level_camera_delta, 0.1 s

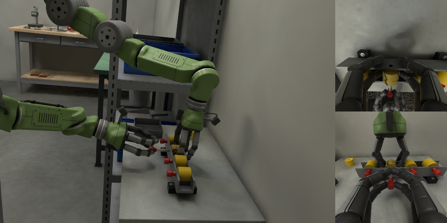R -4 402 842, 96 26 11, 12 0 -99, 0, tips 18 -3 145, 18 6 146, -18 12 146, -18 -14 146. L 95 419 854, -14 99 -2, 12 0 -99, 33, tips 18 25 147, 18 -24 146, -18 -26 147, -18 26 147. Base. Camera 472, 4 32 95, 99 -11 0

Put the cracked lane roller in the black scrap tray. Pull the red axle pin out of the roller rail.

R495500499500500500500t500530478i500458466m500456467r500545468 L500500500500500500501t500500500i500500500m500506498r500494499 B500500500
